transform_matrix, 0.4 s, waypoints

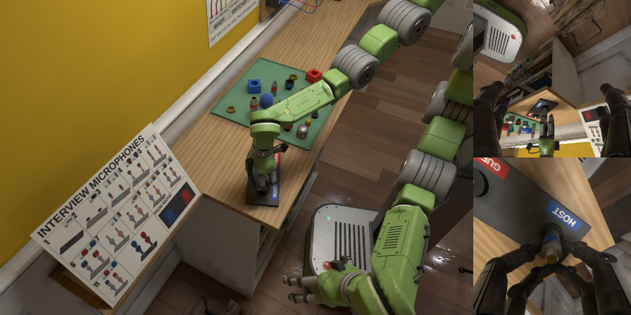R 486 182 75, 0 0 -100, -67 75 0, 19, tips 19 -17 146, 18 17 146, -18 7 146, -18 -3 146. L 304 503 181, 26 -43 -87, 85 52 0, 126, tips 18 74 147, 18 -74 147, -18 -74 147, -18 74 147. Base. Camera 435 830 946, 12 -64 -76, -98 -20 0
right matrix: -0.746 -0.665 0.001 0.486 -0.665 0.746 0.005 0.182 -0.004 0.003 -1.000 0.075; gripper: 0.019; thumb: 0.019 -0.017 0.146; index: 0.018 0.017 0.146; middle: -0.018 0.007 0.146; ring: -0.018 -0.003 0.146
left matrix: -0.453 0.852 0.264 0.304 0.737 0.524 -0.426 0.503 -0.501 0.002 -0.865 0.181; gripper: 0.126; thumb: 0.018 0.074 0.147; index: 0.018 -0.074 0.147; middle: -0.018 -0.074 0.147; ring: -0.018 0.074 0.147
base: 0.000 0.000 0.000

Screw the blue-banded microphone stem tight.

right matrix: -0.919 -0.393 0.000 0.489 -0.393 0.919 0.001 0.177 0.000 0.001 -1.000 0.073; gripper: 0.004; thumb: 0.019 0.000 0.139; index: 0.018 -0.008 0.135; middle: -0.018 -0.017 0.133; ring: -0.018 0.021 0.132
left matrix: -0.453 0.851 0.264 0.304 0.738 0.524 -0.425 0.503 -0.500 0.002 -0.866 0.181
